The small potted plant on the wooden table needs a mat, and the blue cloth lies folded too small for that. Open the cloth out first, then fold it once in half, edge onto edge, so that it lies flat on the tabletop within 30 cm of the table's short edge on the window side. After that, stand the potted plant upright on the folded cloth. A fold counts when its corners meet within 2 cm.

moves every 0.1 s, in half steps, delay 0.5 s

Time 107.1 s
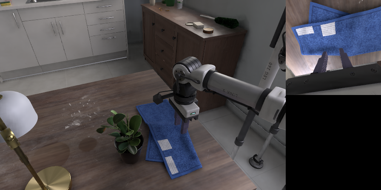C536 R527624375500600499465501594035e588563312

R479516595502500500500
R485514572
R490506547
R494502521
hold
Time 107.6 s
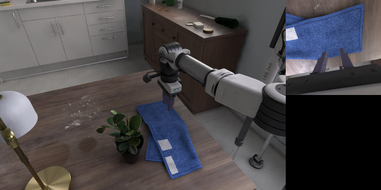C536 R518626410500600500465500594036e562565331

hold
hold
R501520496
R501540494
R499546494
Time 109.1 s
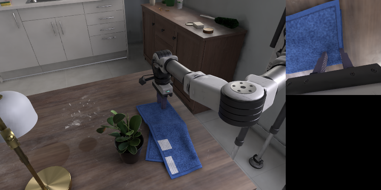C536 R516640420500600500465500594036e555572339

R500508500500500500490
R500508500500500500490
R500508500500500500490
R500508500500500500491
R502508500500500500494
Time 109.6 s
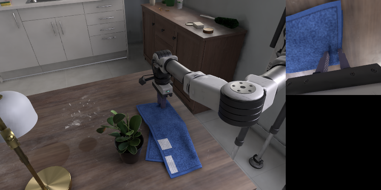C536 R516640420500600500465500594027e555572339

R502510498500500498495
hold
R498504509
R493492528
R487486551500498500500
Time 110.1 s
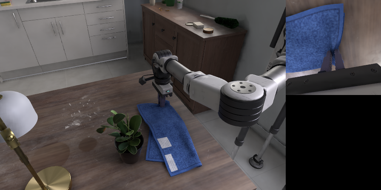C536 R516640420499600500465499594008e555572339

R482490570500496500500
R479494583500494500500
R476498590500494500500
R476500590500492502500
R476500590500492502500
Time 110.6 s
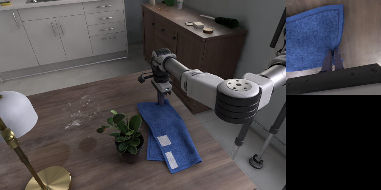C536 R514638427500600500464500593007e551571343

R476500592500494500500
R476500592500494500500
R478500589500492502500
R477500586500492502500
R480502579500494500500
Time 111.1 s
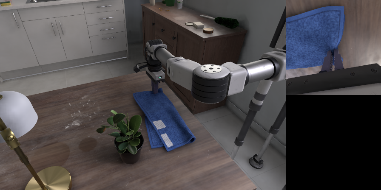C536 R508637448500600500459500591007e541571365

R482506566
R485510553502496502500
R488514543
R492512532
R497508515500498500500
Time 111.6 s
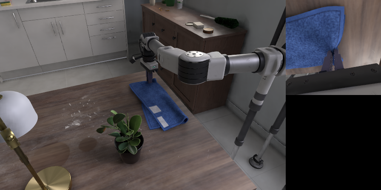C536 R501637473501600499454501589007e536572389

hold
R500506500
hold
R500506500500500500533
hold
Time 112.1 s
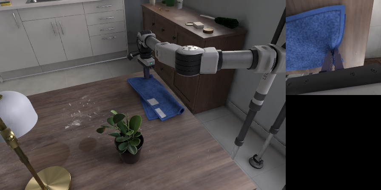C536 R499639481500600500453500588007e536573400

hold
hold
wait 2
R500494498
R500472498
R499450486500500500490e499480482
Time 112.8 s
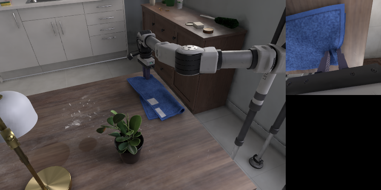C536 R499639482500600500452500588040e536573400

R498436466500500500483e498476466
R495442440500502500500
R494458414
R493476398500502500500
R492490392500504500500
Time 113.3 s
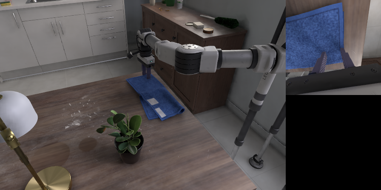C536 R499634481500600500452500588040e536571398

R493502398
R493510408500502498500
R495512426500502498500
R496510446
R498508468
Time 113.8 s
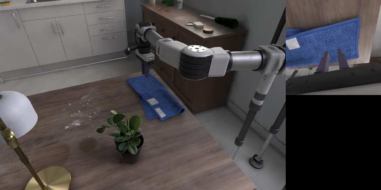C536 R498624458499600500454499589023e538566377

R499504486
hold
hold
hold
R504514489
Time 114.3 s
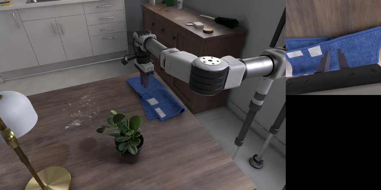C536 R496626441500600500456500590023e542567362

R508528478
R513536469
R513538469
R510536478
R506532487
R503528493
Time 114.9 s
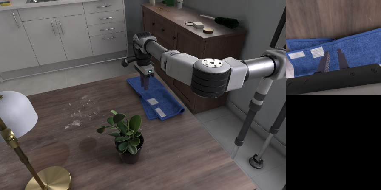C536 R497629438500600500456500590023e543568360

R502524498
R500516500
hold
R500506500500500500490
R500506500500500500490
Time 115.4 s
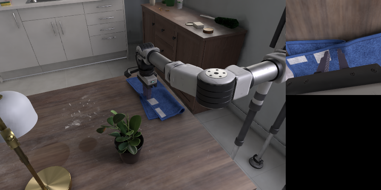C536 R500638433500600500456500590023e545573355

R500506500500500500490
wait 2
R500506500500500500493
R500508500500500500493
R500508500500500500493
hold
